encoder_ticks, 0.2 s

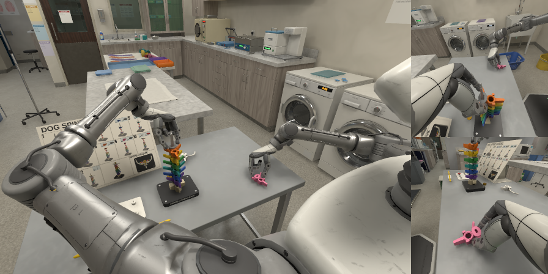R joints 35 62 -40 109 103 -59 -6, 539 -214 784, -40 31 -86, 61 79 0, 11, tips 15 30 135, 17 69 136, 7 47 75, -11 44 66. L joints 73 50 -48 85 116 -83 -8, 643 126 993, -44 -9 -89, -36 93 8, 20, tips 14 -26 134, 17 -76 136, 7 -47 80, -11 -43 71. Torso joints 629. Base. Camera 21 287 1394, 77 -37 -51, -43 -90 0
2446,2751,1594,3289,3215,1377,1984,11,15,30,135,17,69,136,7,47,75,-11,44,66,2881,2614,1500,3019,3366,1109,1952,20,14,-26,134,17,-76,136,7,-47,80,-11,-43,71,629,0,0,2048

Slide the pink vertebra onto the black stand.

2455,2761,1598,3298,3224,1374,1995,0,16,36,134,18,63,135,7,47,75,-11,44,66,2881,2614,1500,3019,3366,1109,1952,20,15,-25,134,16,-76,136,7,-47,80,-11,-43,71,630,0,0,2048
